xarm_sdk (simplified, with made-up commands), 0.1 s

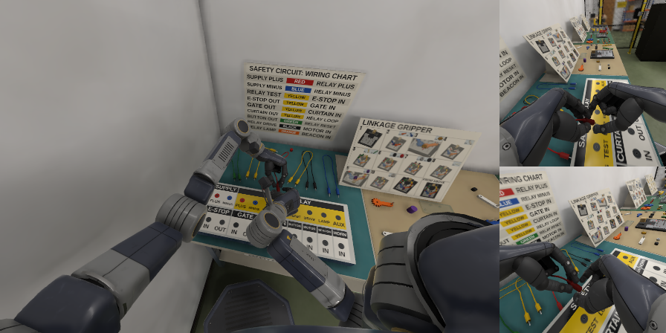R 415 -184 146, 73 3 -69, 4 -100 0, 12, tips 15 28 124, 15 66 125, 7 43 72, -10 40 63, -21 38 56. L 440 -182 158, -52 -3 -85, -6 100 0, 3, tips 15 -36 124, 25 -54 126, 6 -54 125, -10 -42 56, -22 -42 51. Base. Head -11 52. Camera 108 -16 707, 61 -12 -78, -19 -98 0
right.set_servo_cartesian([414.9, -183.6, 145.6, -179.9, -46.6, 2.3])
right.set_gripper_position(102)
right.move_thumb(14.9, 28.0, 124.1)
right.move_index(15.3, 66.3, 125.1)
right.move_middle(6.6, 42.8, 72.1)
right.move_ring(-10.2, 39.8, 62.8)
right.move_little(-21.2, 38.5, 56.5)
left.set_servo_cartesian([439.6, -181.5, 158.1, -179.8, -31.6, -176.9])
left.set_gripper_position(27)
left.move_thumb(14.8, -35.9, 124.5)
left.move_index(24.8, -54.2, 125.9)
left.move_middle(6.5, -53.7, 125.4)
left.move_ring(-10.3, -41.8, 56.1)
left.move_little(-21.9, -41.7, 50.8)
base.move(0.0, 0.0, 0.0)
head.move(-11.0, 51.5)

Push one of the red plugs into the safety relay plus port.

right.set_servo_cartesian([406.8, -184.0, 153.1, -179.9, -46.6, 2.4])
right.set_gripper_position(104)
right.move_thumb(15.0, 28.4, 124.1)
right.move_index(14.9, 66.3, 124.9)
right.move_middle(6.6, 43.1, 73.6)
right.move_ring(-10.3, 39.2, 64.4)
right.move_little(-20.6, 38.0, 57.7)
left.set_servo_cartesian([441.4, -179.3, 160.1, -180.2, -30.1, -176.1])
left.set_gripper_position(0)
left.move_thumb(16.9, -54.3, 118.0)
left.move_index(21.9, -44.5, 122.0)
left.move_middle(5.8, -44.8, 121.4)
left.move_ring(-10.7, -43.3, 55.6)
left.move_little(-21.4, -41.5, 50.9)
base.move(0.1, 0.1, 0.0)
head.move(-10.9, 51.5)
